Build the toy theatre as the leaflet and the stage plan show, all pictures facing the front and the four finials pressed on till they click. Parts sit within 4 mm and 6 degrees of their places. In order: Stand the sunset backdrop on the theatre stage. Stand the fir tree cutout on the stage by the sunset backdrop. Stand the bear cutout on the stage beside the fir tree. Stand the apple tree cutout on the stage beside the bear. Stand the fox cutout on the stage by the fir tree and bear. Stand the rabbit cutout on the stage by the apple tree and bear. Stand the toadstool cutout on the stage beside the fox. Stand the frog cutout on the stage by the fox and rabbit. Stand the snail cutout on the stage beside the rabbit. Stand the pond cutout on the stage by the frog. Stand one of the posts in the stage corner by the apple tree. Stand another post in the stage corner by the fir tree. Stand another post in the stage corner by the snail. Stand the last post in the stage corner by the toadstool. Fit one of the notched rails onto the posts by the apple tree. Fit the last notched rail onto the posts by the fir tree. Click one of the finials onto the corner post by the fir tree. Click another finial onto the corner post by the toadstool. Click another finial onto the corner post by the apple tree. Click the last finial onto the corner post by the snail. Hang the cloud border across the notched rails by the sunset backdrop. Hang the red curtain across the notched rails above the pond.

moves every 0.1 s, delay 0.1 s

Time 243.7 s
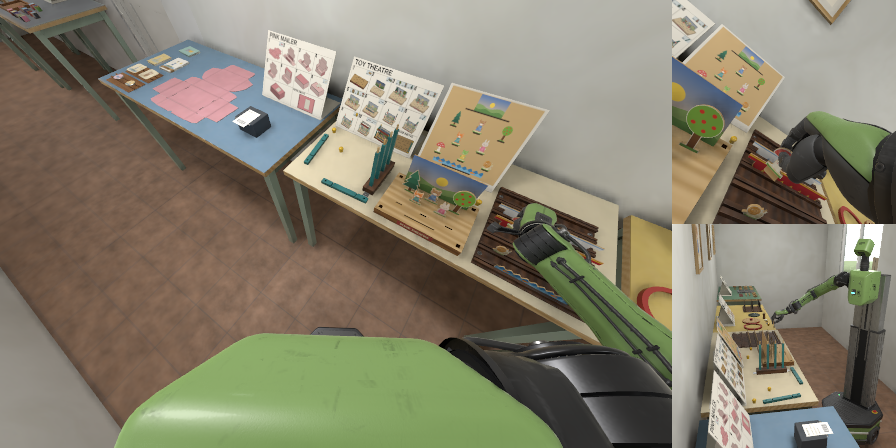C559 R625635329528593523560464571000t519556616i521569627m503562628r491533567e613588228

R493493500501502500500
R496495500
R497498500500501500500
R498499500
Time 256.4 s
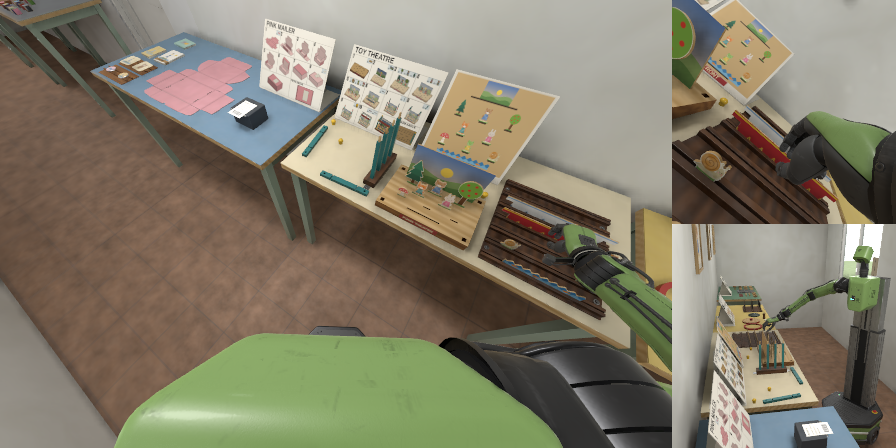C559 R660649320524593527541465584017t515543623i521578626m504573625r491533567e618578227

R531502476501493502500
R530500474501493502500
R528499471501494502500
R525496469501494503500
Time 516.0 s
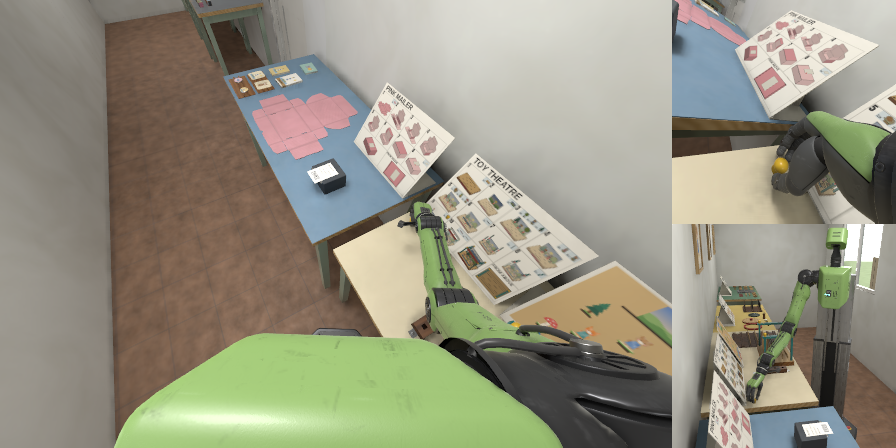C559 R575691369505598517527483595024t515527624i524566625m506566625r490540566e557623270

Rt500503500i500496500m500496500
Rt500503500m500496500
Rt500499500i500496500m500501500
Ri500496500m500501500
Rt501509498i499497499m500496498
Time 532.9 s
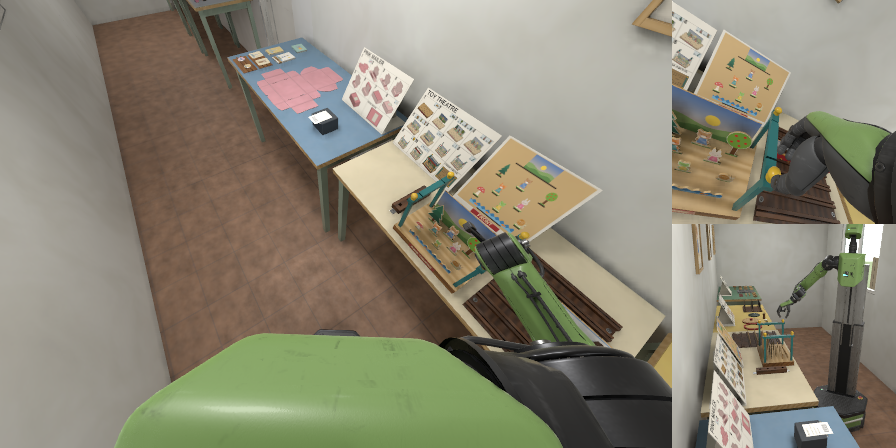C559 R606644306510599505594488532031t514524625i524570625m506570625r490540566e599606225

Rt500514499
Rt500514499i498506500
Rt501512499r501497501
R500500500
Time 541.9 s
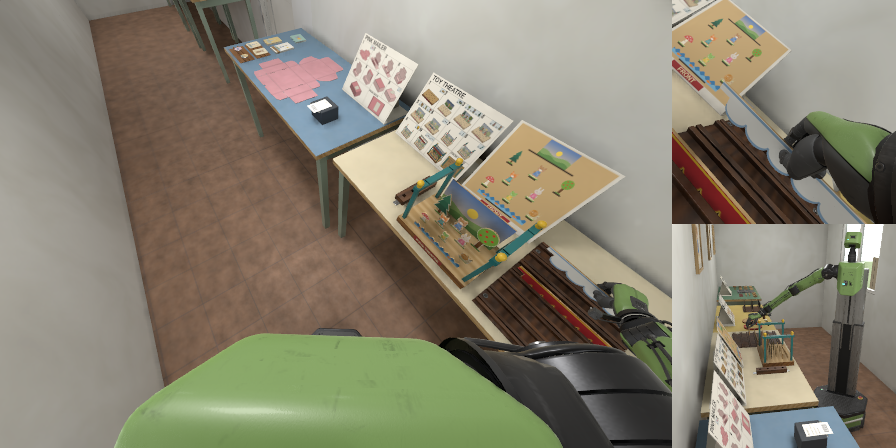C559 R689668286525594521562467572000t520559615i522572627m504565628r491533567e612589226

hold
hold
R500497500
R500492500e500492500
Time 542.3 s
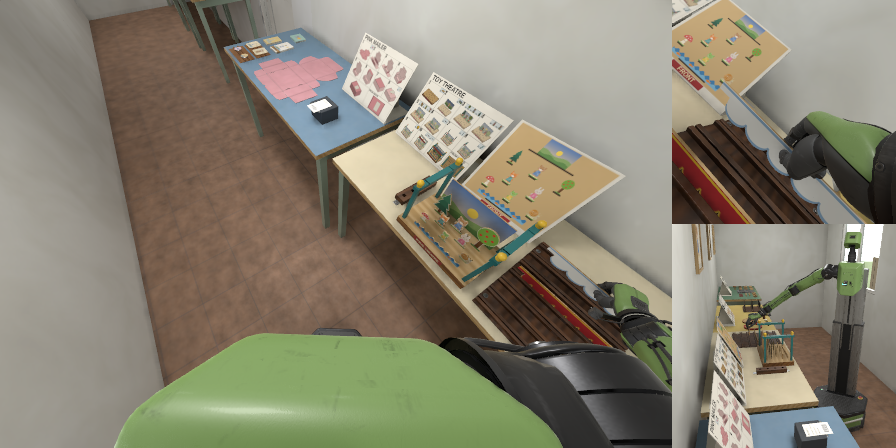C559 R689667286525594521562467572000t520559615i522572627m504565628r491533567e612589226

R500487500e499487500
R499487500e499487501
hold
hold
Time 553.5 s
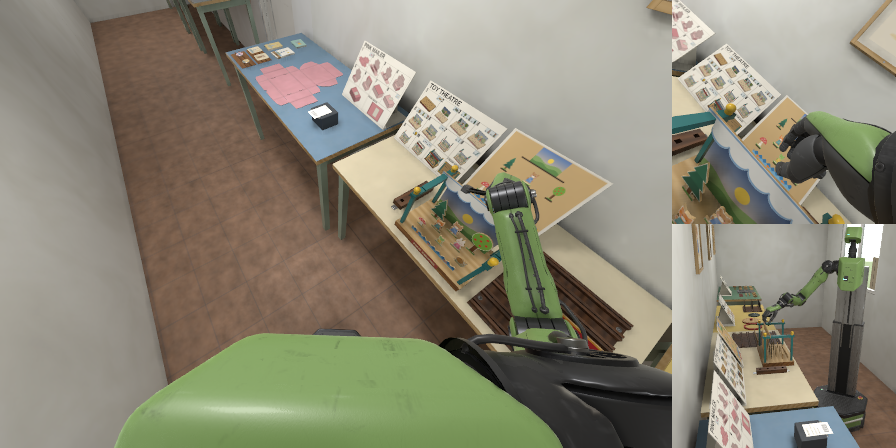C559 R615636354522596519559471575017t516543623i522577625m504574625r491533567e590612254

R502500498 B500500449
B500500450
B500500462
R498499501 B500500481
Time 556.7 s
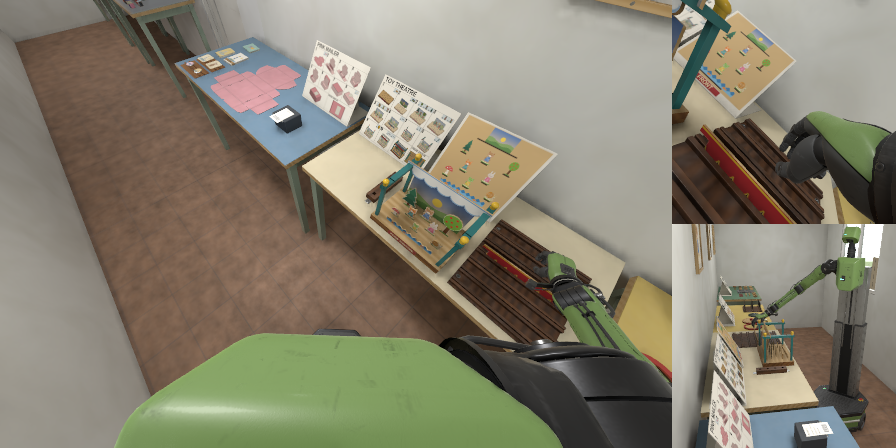C559 R663674310523594525549467581017t516543623i521577625m504574625r491533567e606598228

R503504491500500501500
R502502495
R501501497
hold
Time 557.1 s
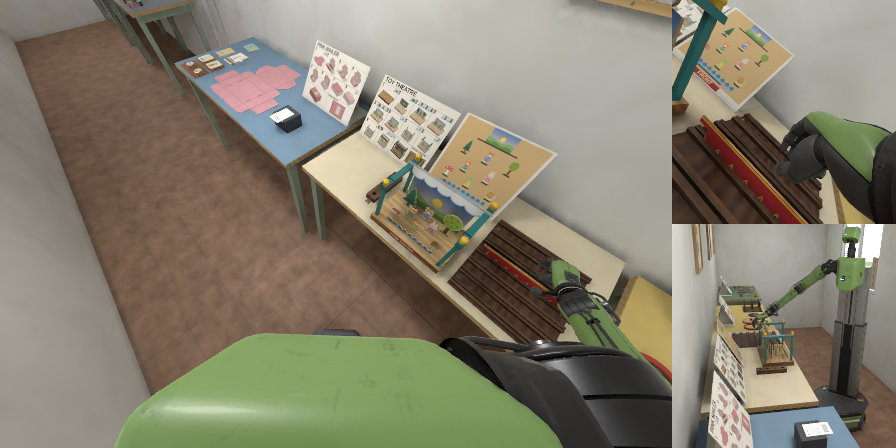C559 R664676306522594525550467581017t516543623i521577625m504574625r491533567e606598227

R500500499
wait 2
R500502500
R500509500e500509500
R499517500e501517499
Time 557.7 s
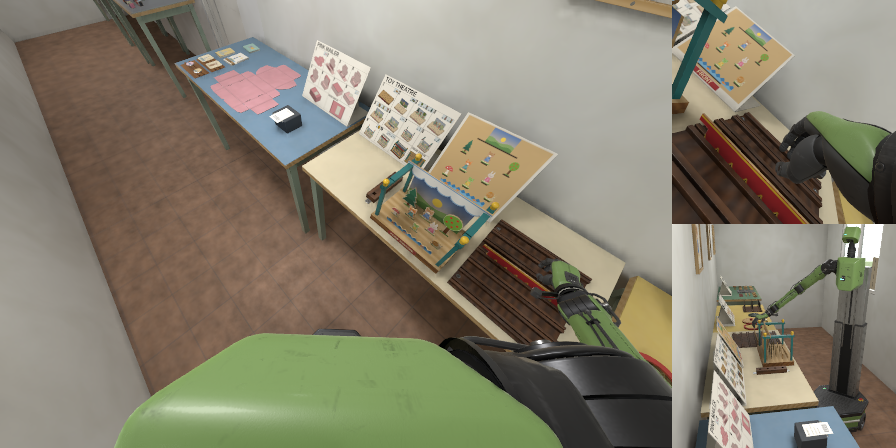C559 R664677306522594525550467580017t516543623i521577625m504574625r491533567e606598227

R500521500e501521499
R501517500e501517500
R500510500e501510500
hold
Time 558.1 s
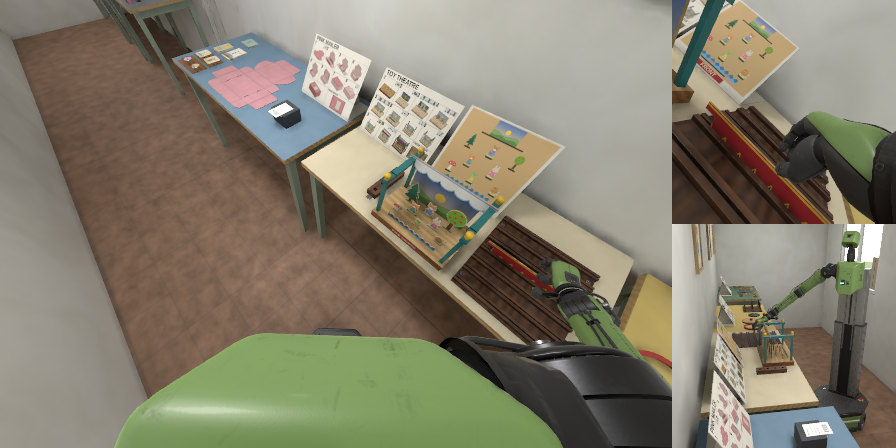C559 R664676306522594525550468581017t516543623i521577625m504574625r491533567e606597227

R499499500
hold
hold
hold
R500504500e500504500
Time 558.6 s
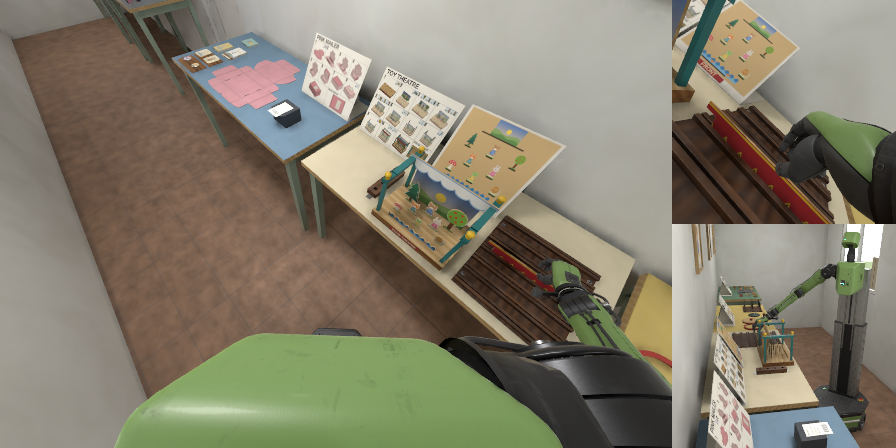C559 R664676306522594525550468581017t516543623i521577625m504574625r491533567e606598226

R499511500e500511500
R499519500e499519501
R500523500e498523502
R501523500e499523501
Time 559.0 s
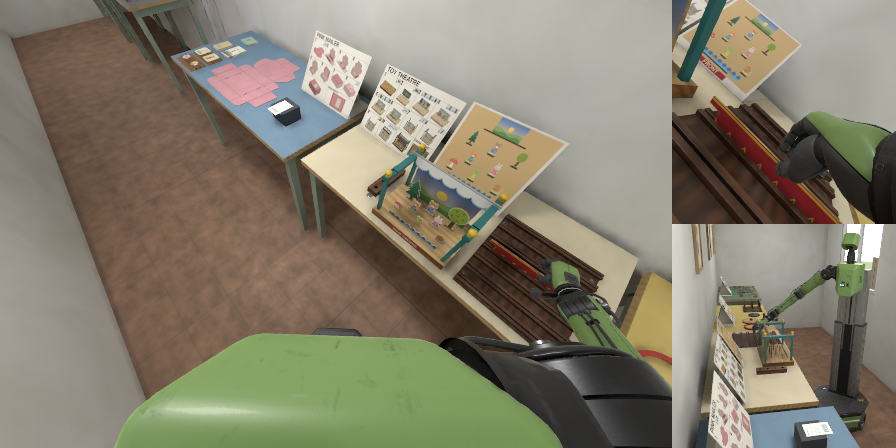C559 R664677306522594525550468581017t516543623i521577625m504574625r491533567e606598227

R500517501e502518498
R500508501e503510498
hold
hold
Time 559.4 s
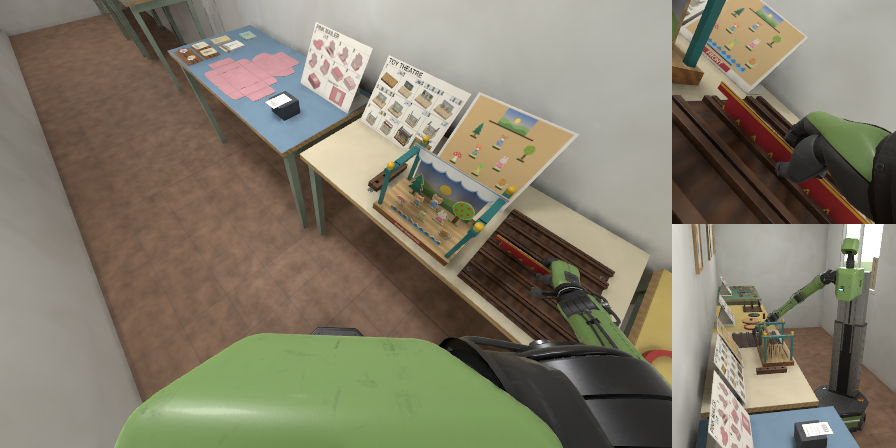C559 R664676306522594525550468581017t516543623i521577625m504574625r491533567e606598226

hold
hold
Rt502509496i500495500m500495500
Rt504518491i500494501m500494502
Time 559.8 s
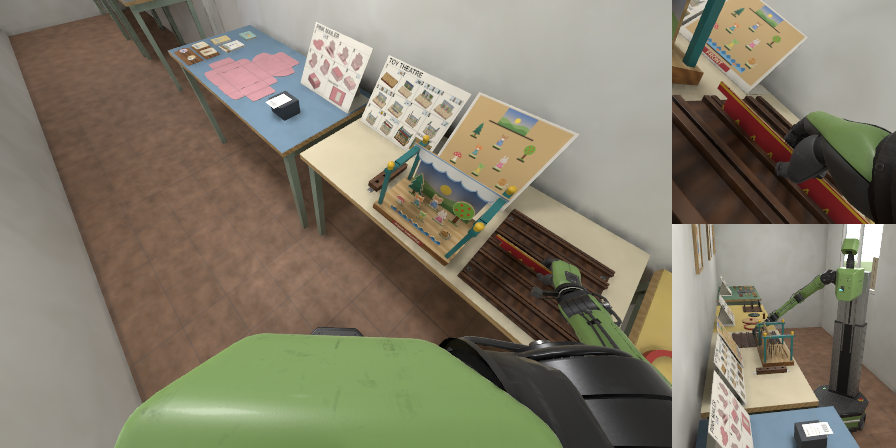C559 R664676306522594525550467581017t516544623i521577625m504574625r491533567e606598227

Ri500494501m500494501
Ri500493501m500493501
Rt501506496i500491500m500491499
Rt502509493i500490499
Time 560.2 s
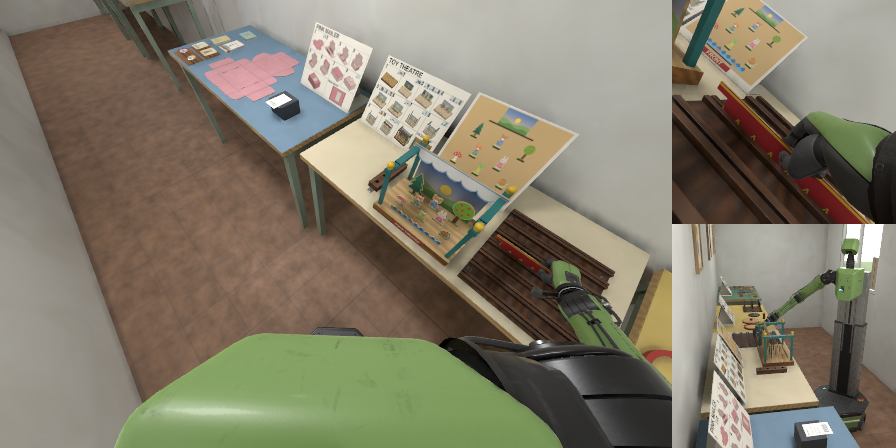C559 R664676306522594525550467581000t519558616i522572627m503567627r491533567e607598227

Rt502512490i500490498m501490498
Rt502516487
Rt502518486
Rt501518487
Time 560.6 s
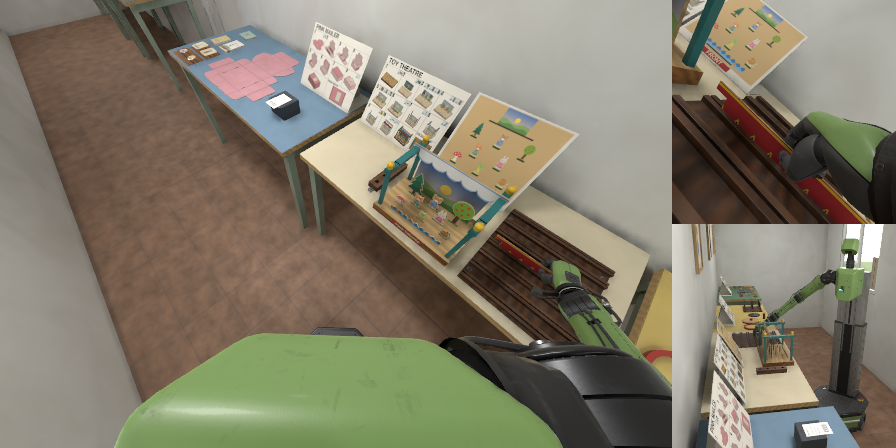C559 R664676306522594525550467581000t520558615i522570627m504565628r491533567e606598227

hold
hold
hold
R499495500e500495500
R499487500e500487500
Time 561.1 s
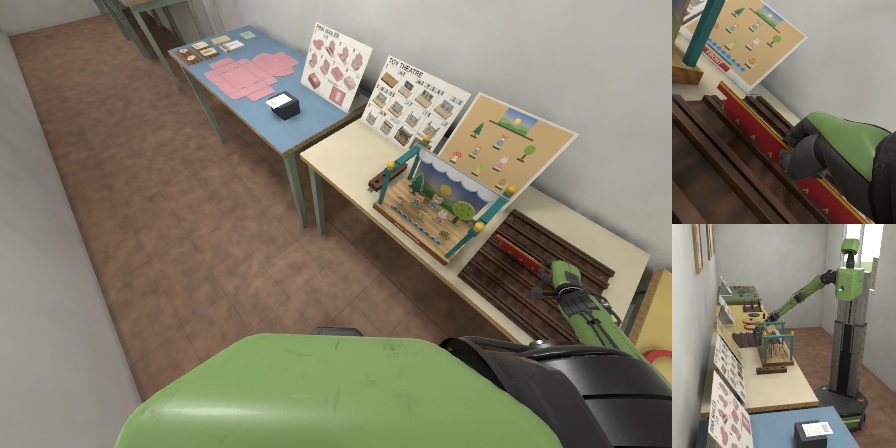C559 R664676306522594525550467581000t520559615i522571627m504565628r491533567e606598227

R500479500e500480500
R500478499e500479500
R499483499e499483500
hold
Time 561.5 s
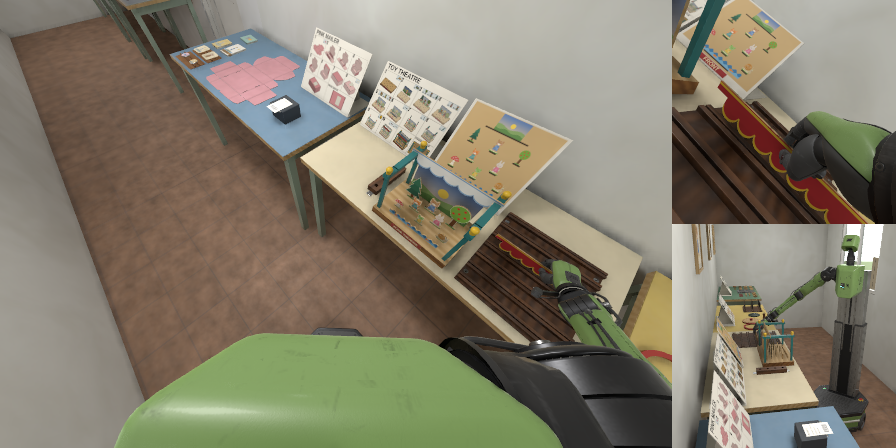C559 R665676306522594525550467581000t520559615i522571627m504565628r491533567e607598226

hold
hold
hold
R500499500
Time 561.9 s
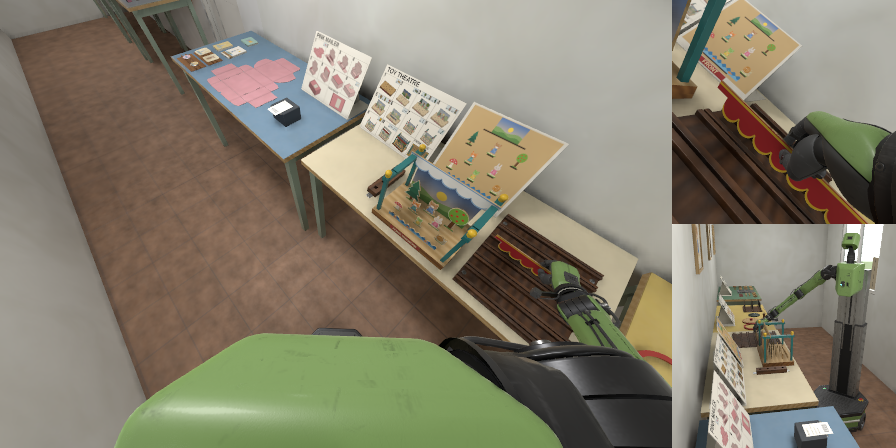C559 R664677306522594525550468581000t520559615i522571627m504565628r491533567e606598227

R499498502
R497492509
R493484518500502499500
R488474527499504498500
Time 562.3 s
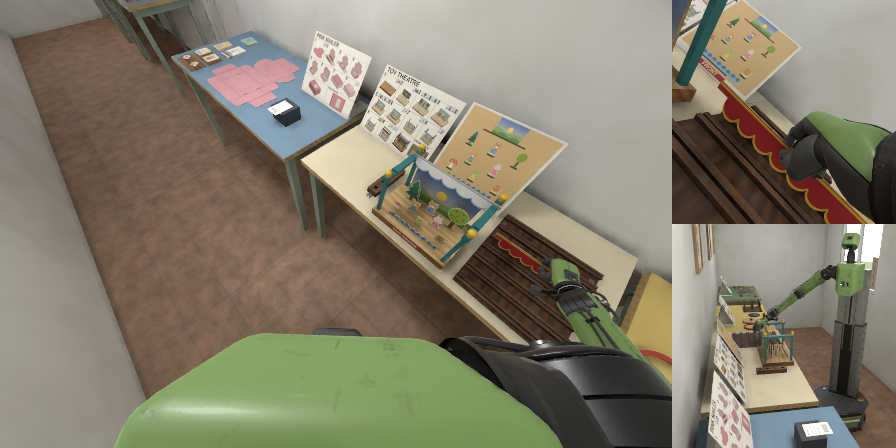C559 R663674308522594525550467580000t520559615i522571627m504565628r491533567e606598227

R484467532499505497500
R481461533500505497500
R479459530500505497500
R478458527501506497500
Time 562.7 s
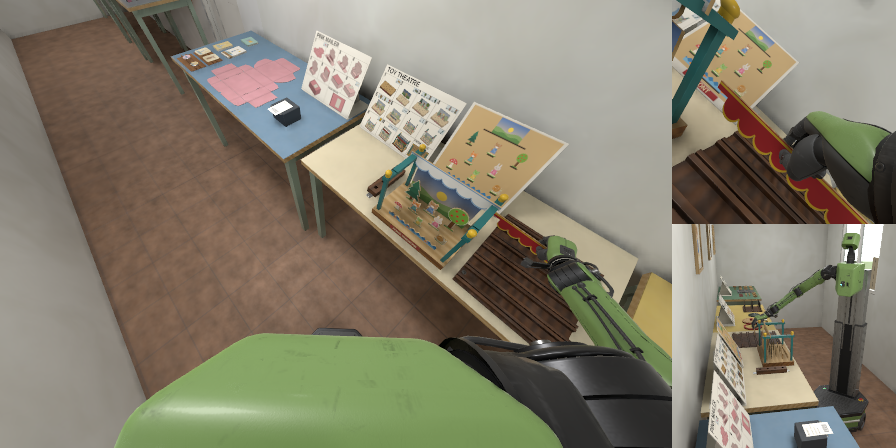C559 R657661321528594522554466577000t520559615i522571627m504565628r491533567e609594228

R477456525501506497500
R476455522502506497500
R475454519503506497500
R474453515503507498500
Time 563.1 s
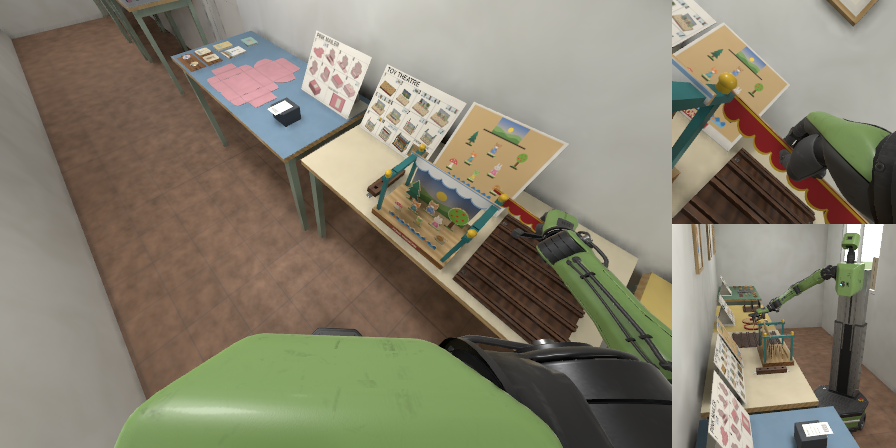C559 R648642331534592521559462571000t520559615i522571627m504565628r491533567e612590231

R472453511504507498500
R466460503503506499500
R459469496501505501500
R454483488499504503500
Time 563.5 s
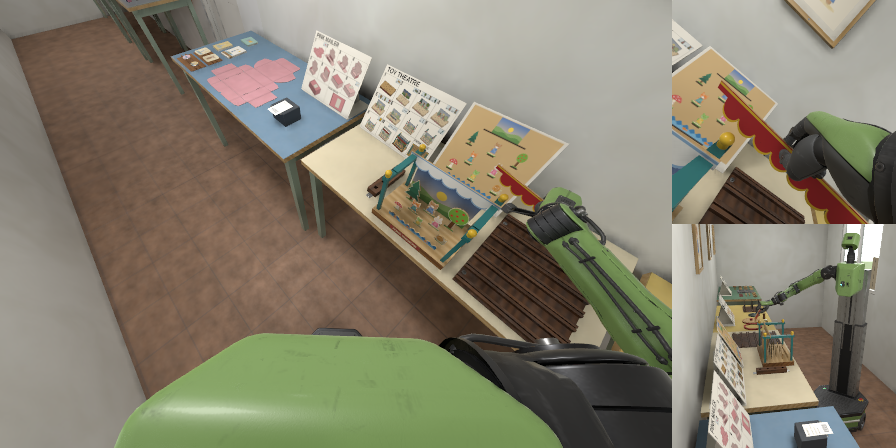C559 R635624334537590522565458563000t520559614i522571627m504565628r491533567e613588234

R451495482497502505500
R455502481496502506500
R462503483497502506500
R473503488498501505500
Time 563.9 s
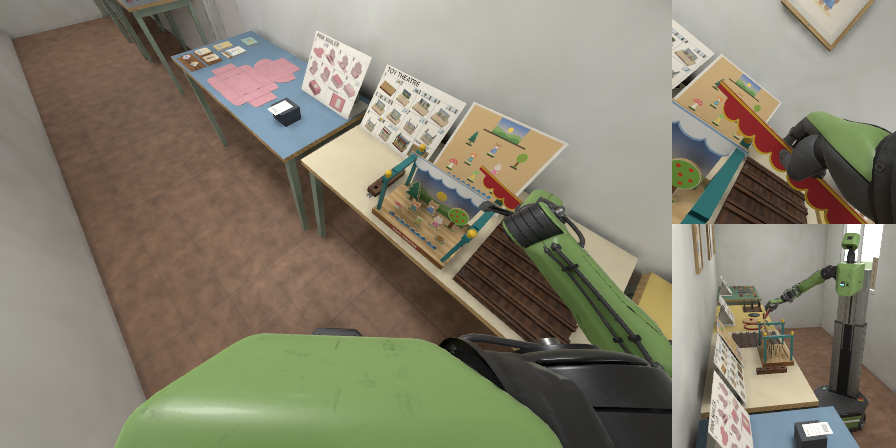C559 R616621327532593518570464562000t520559614i522571627m504565629r491533567e610593234

R482502491498500503500
R489502494499500502500
R493501497
R495501498500501501500
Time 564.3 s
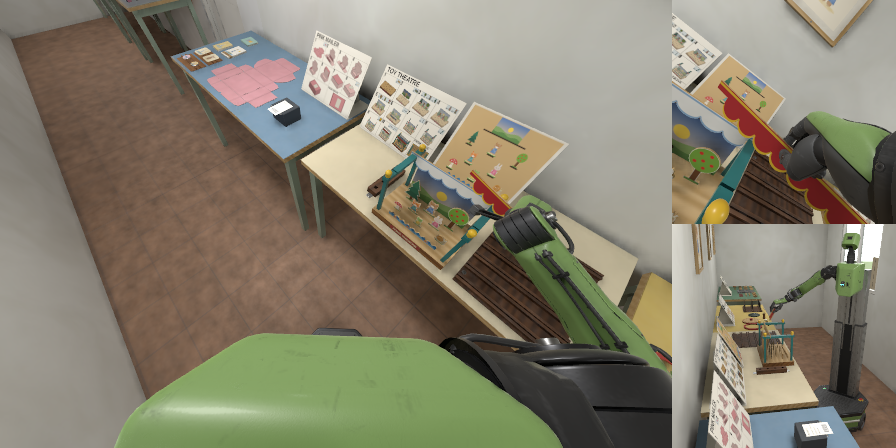C559 R609622323528594517571468562000t520559614i522571627m504565629r491533567e608597233

hold
hold
R499500500
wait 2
B500500501
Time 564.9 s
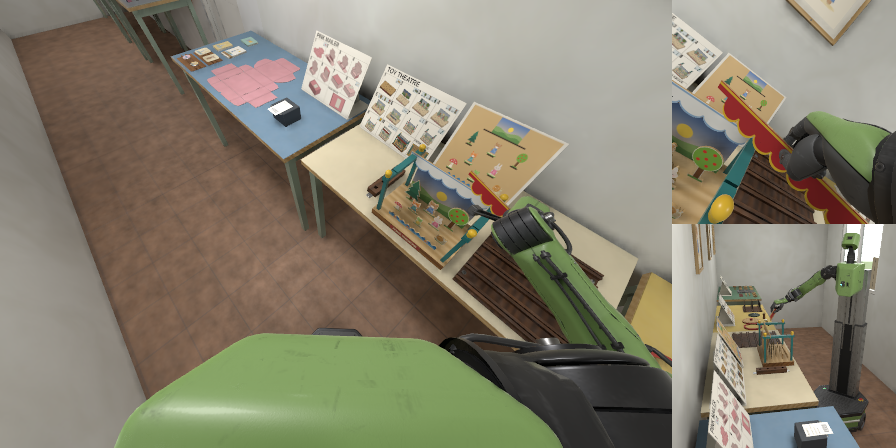C559 R608622323528595516572468562000t520559614i522571627m504565629r491533567e607598233

B500500510
B500500526
R499500501 B500500544
B500500558
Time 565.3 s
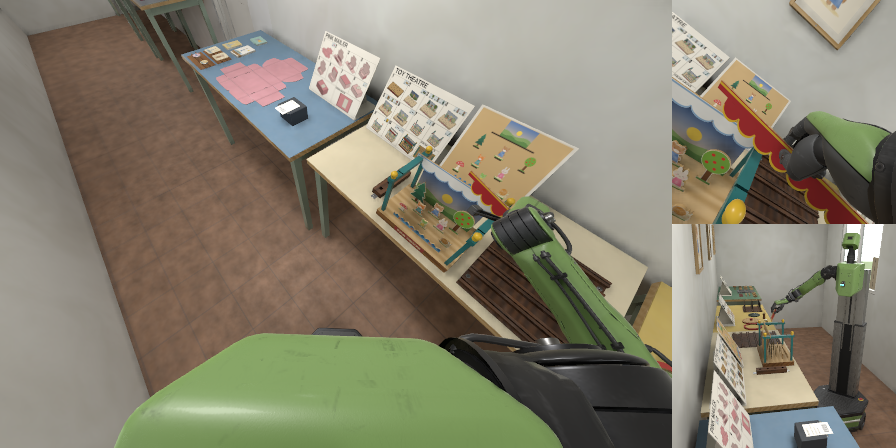C559 R608622323527595516572468562000t520559614i522571627m504565629r491533567e607598232

R498499502499500500500 B500500566
B500500568
B500500563
B500500552
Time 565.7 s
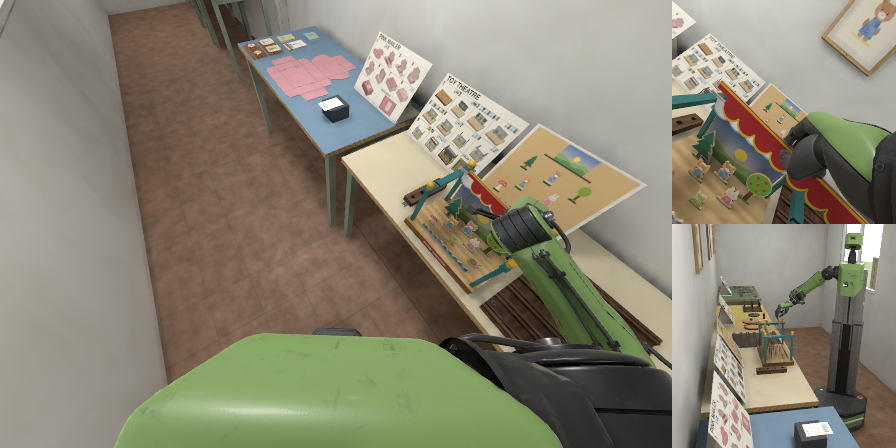C559 R608622323528595515572469562000t520559614i522571627m504565629r491533567e606599231

B500500536
R501500499 B500500518
R501500499501500500500
R501500498
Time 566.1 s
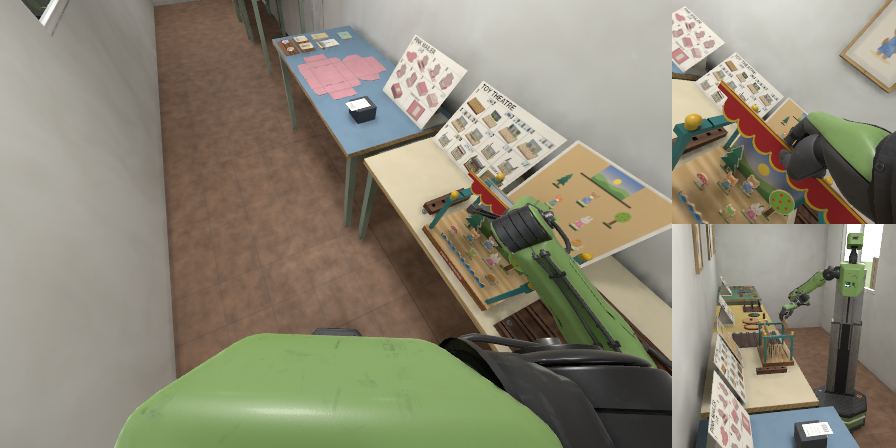C559 R608622323528595515572469562000t520559614i522571627m504565629r491533567e606599233

hold
hold
hold
R500501500
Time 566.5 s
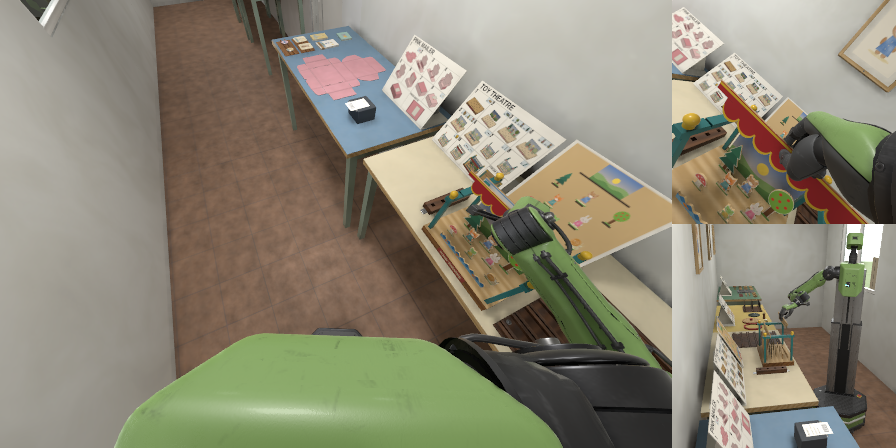C559 R608622323528595516572468562000t520559614i522571627m504565629r491533567e607598233

R501501499
R501501499
hold
hold
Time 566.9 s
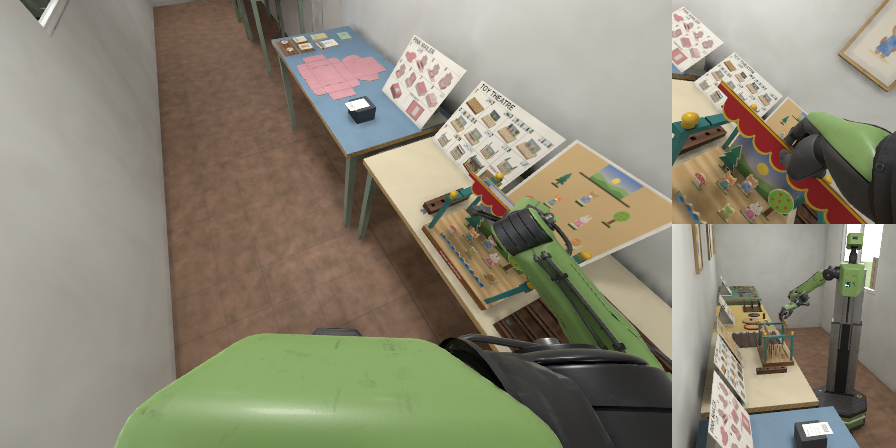C559 R609622323528595516572468562000t520559614i522571627m504565629r491533567e607598233

hold
hold
hold
R499500499
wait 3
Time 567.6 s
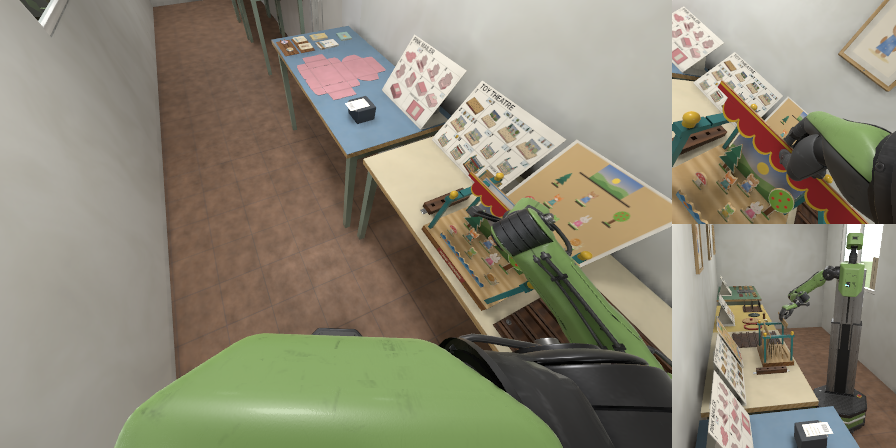C559 R608623323528595516572468562000t520559614i522571627m504565629r491533567e607598233

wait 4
R500500500499499499500
hold
R500499500500500500500
R499499500
R499500500
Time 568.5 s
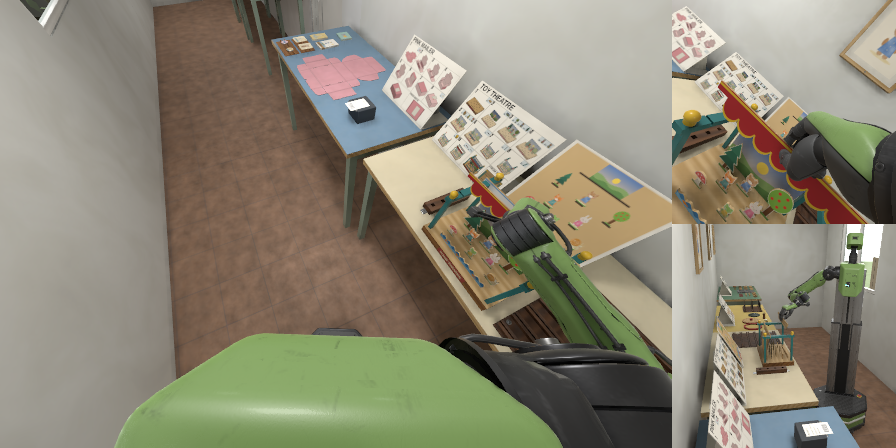C559 R608623323528595516572469562000t520559614i522571627m504565629r491533567e607598233

R499505500e499506500
R500513500e500513500
R500521500e500520500
R500526500e499524499
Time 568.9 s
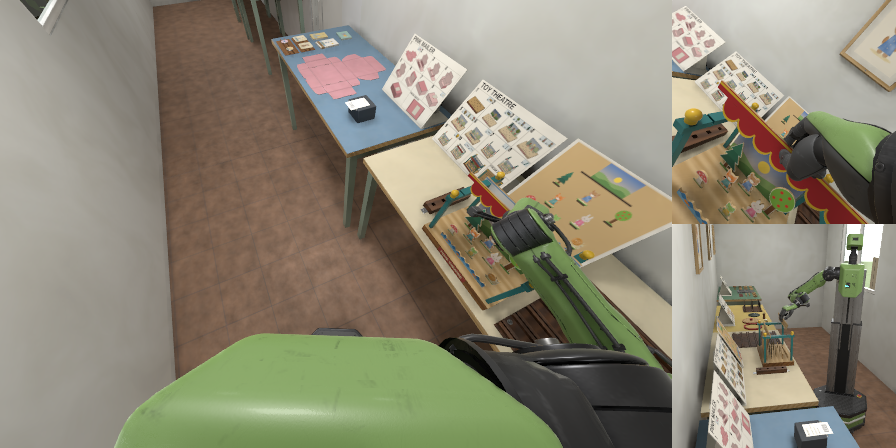C559 R608623323528595516572469562000t520559614i522571627m504565629r491533567e607598233

R499527500e499525499
R499525500e499524500
R499518500e500523502
R499510500e500514502
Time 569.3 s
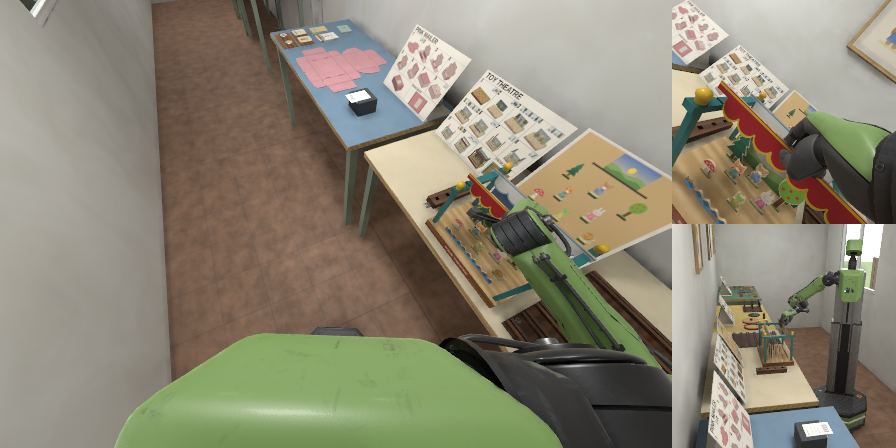C559 R608624322527595516572469562000t520559614i522571627m504565629r491533567e607598232

hold
hold
R500499500
R500502500
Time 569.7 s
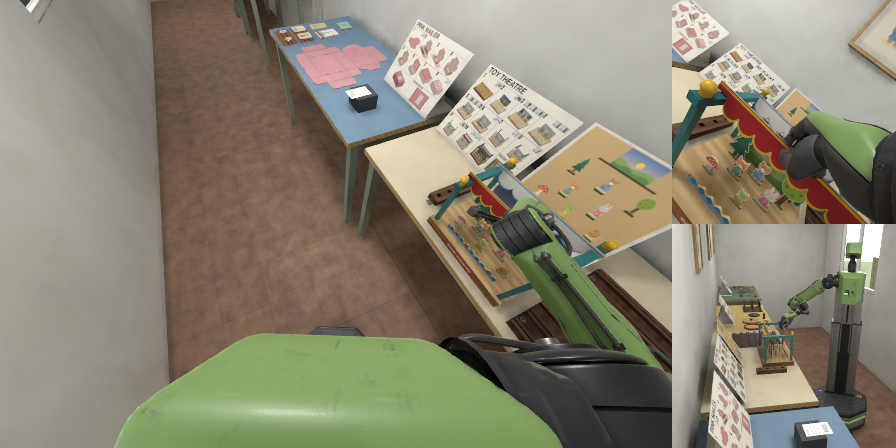C559 R608622323528595516572469562000t520559614i522571627m504565629r491533567e607598233

R500504500e500505500
R500506500e500506500
hold
hold
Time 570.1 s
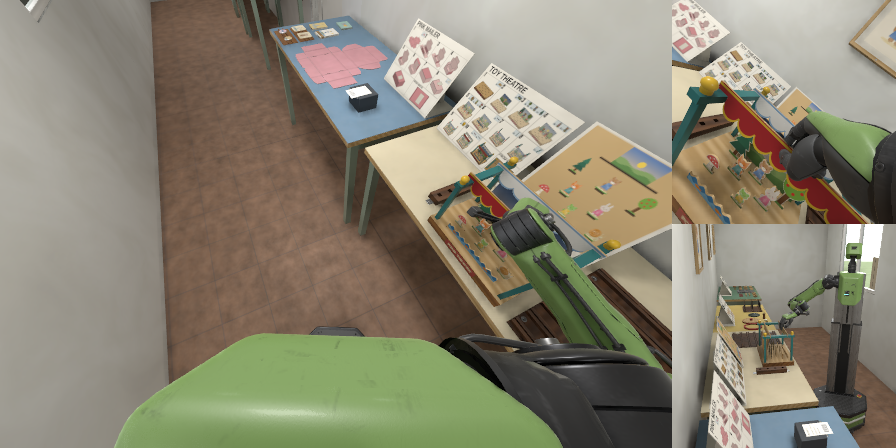C559 R608623322528595516572469562000t520559614i522571627m504565629r491533567e607598233

hold
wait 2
R500501500
R500503500e500504500
R500504500e500505500
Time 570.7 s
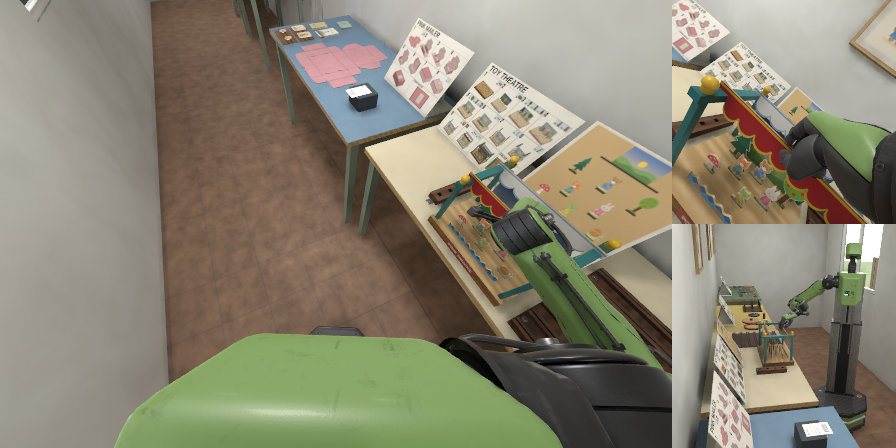C559 R608623323528595516572469562000t520559614i522571627m504565629r491533567e607598233

hold
hold
hold
Rt496485507i500506500m500508500
Rt494475510i500510500
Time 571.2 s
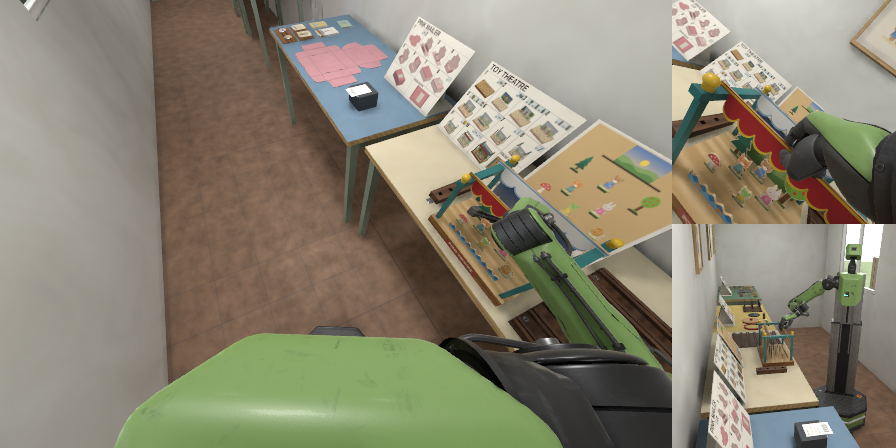C559 R608623323528595516572469562000t520559614i522571627m504565629r491533567e607598233

Rt492469511i500510500m500508500
Rt496483506i500505500m500505499
Rt500502500i499499499m500501498
Rt502511498i499497499m500500498
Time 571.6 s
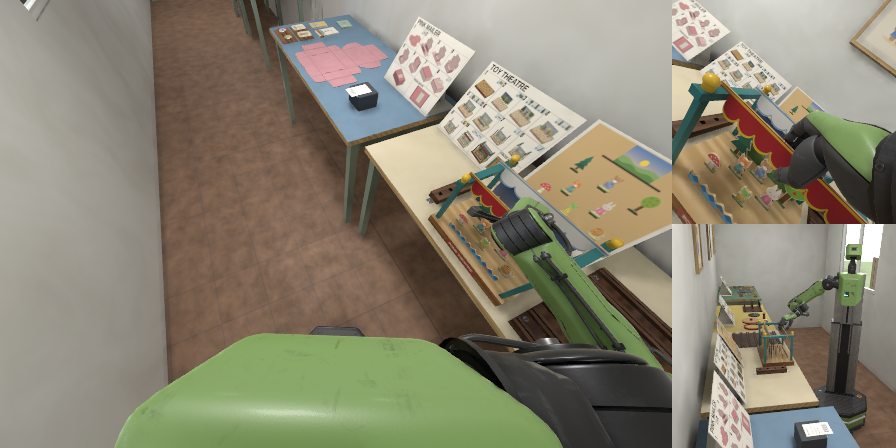C559 R608623323528595516572469562030t513532625i522581627m504574628r491533567e607598233

Rt502510498
Rm500500499
hold
hold
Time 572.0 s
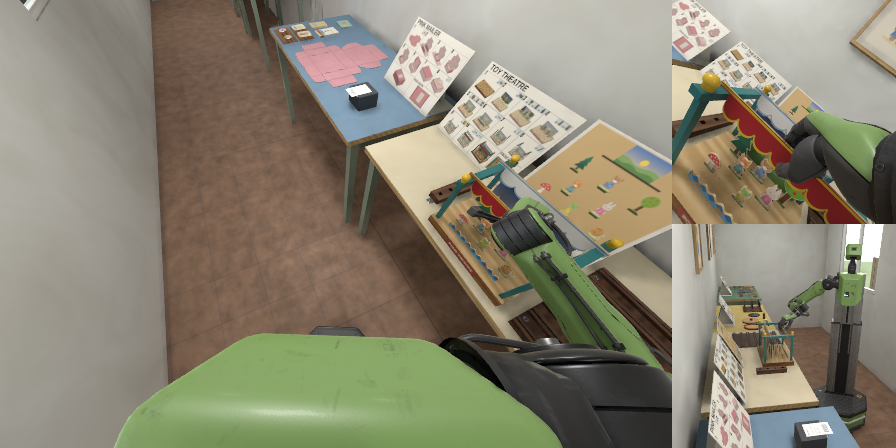C559 R608623323528595516572469562018t516543623i521578626m504573626r491533567e607598233

R499498500
R499491500e500492500
R500483500e500483500
R500475500e501476501
R500472499e501475501
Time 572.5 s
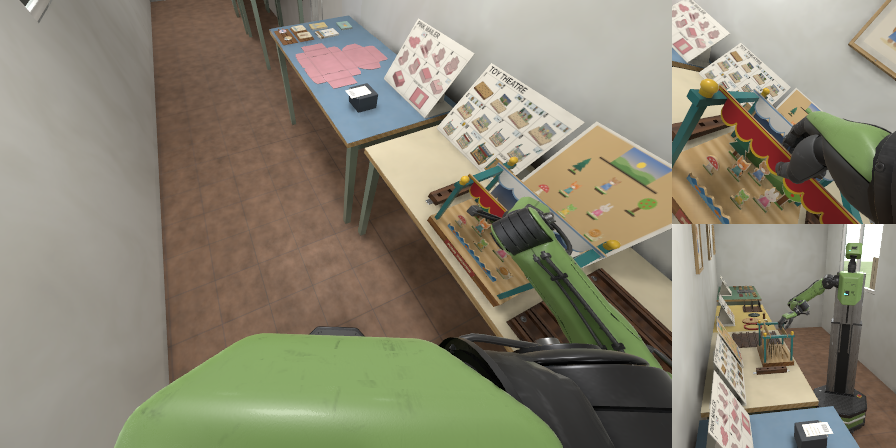C559 R608622323528595516572468562018t516543623i521578626m504573626r491533567e607598233

R500472500e501476501
R501475500e500476500
R501481500e500477498
R500489499e500484498
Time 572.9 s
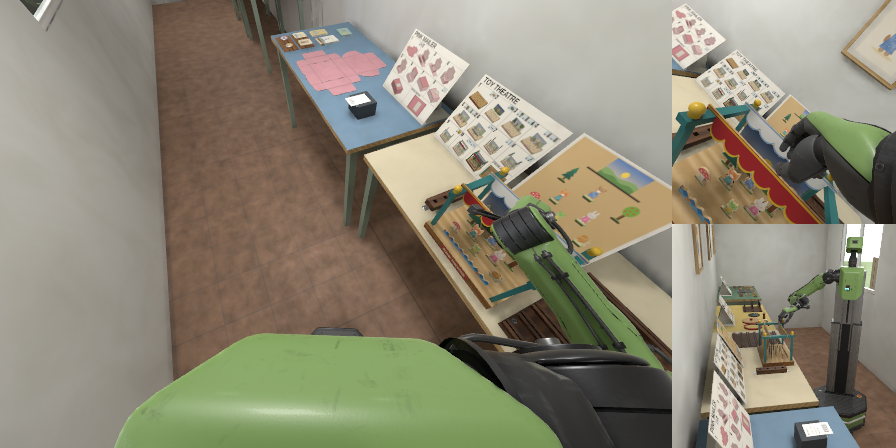C559 R608621323528595516572468562018t516543623i521578626m504573626r491533567e607598233

hold
hold
hold
hold
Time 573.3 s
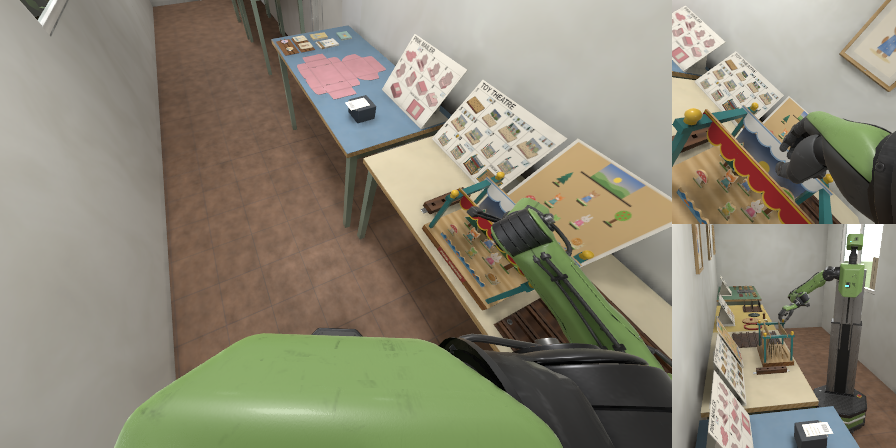C559 R608623322528595516572469562018t516543623i521578626m504573626r491533567e607598233

R498499500t500497501i501497500m501498500r500502499
R487499499498498501500t499476501i503497499m502501499r499507499
R475498497495496503500t499467501i502506499m502510499
R460495496493494505500t500470500i501510500m501513500
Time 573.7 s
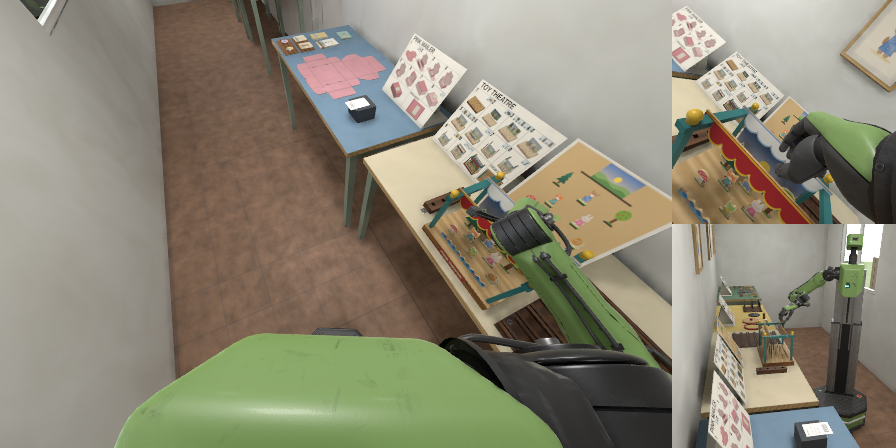C559 R606622322527595515571470563021t515538624i522576626m505573626r491536566e606599233

R452493495492492506500m501510500
R453491493492491506500
R461491491493492505500t500498500
R473492491495494503500
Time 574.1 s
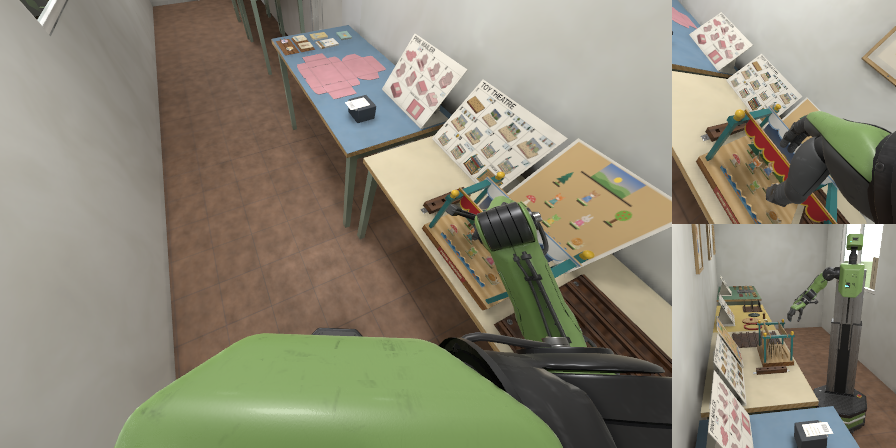C559 R589620320519598508566482573062t515509624i523585626m506585625r490540566e593613240

R483494493497497502500
R491496495499499501500
R495497497500499501500
R497498498
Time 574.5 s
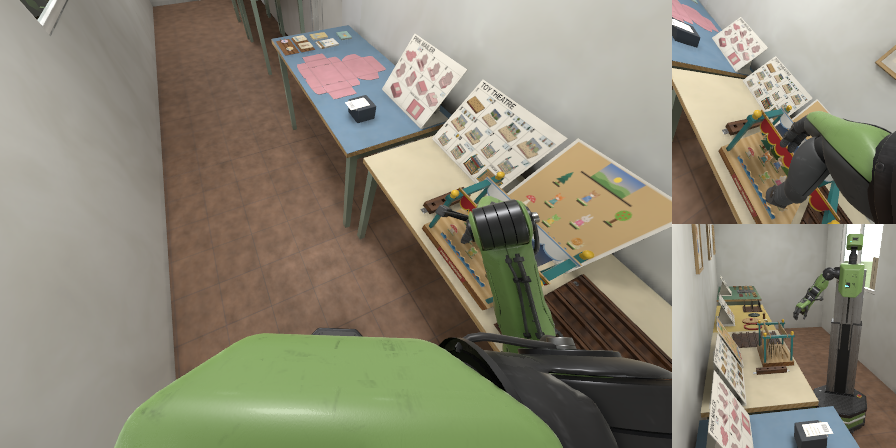C559 R581617317515599504562487577062t515508624i523586626m507585625r490540566e586617244

R498499499
hold
R499500500
hold
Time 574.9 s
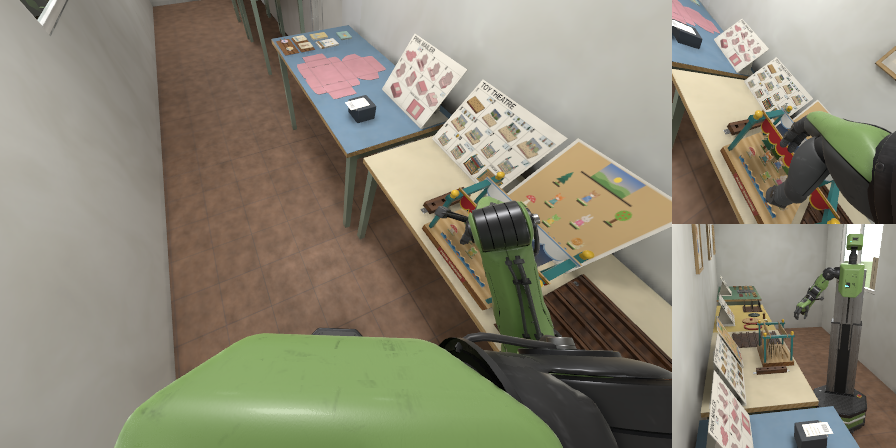C559 R580617316515599504562487578062t515508624i523586626m507585625r490540566e586617244

hold
R500500500
hold
hold
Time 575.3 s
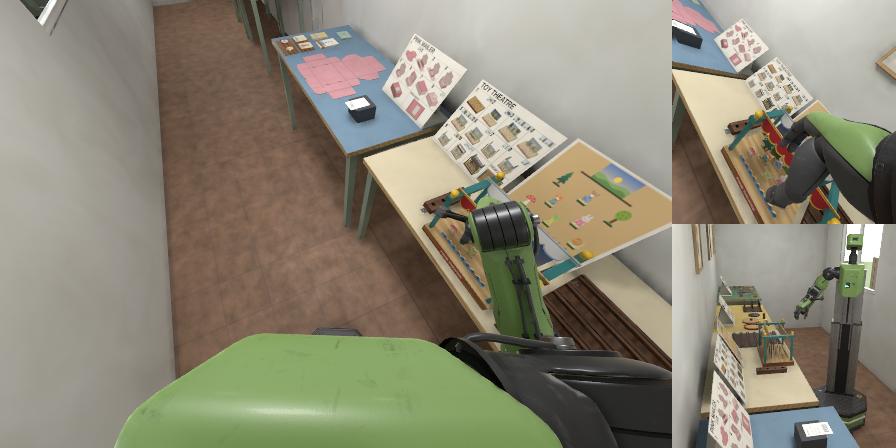C559 R580617316515599504562487578062t515508624i523586626m507585625r490540566e586618244

hold
hold
hold
hold
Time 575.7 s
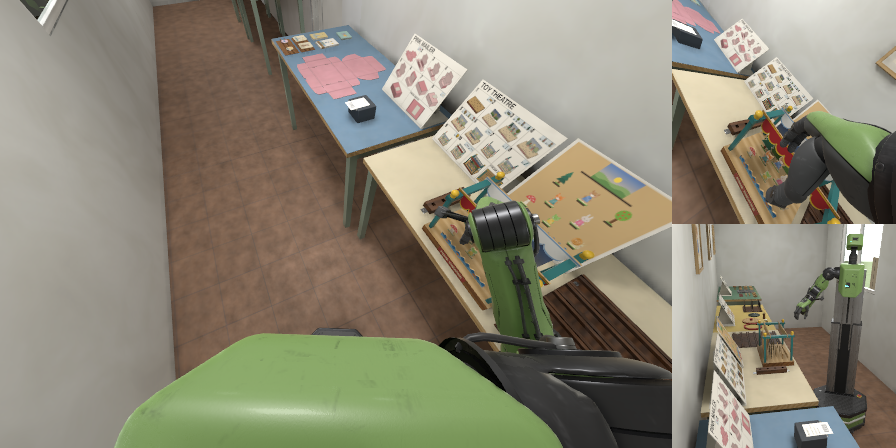C559 R580617316515599504562487578062t515508624i523586626m507585625r490540566e586618244

done
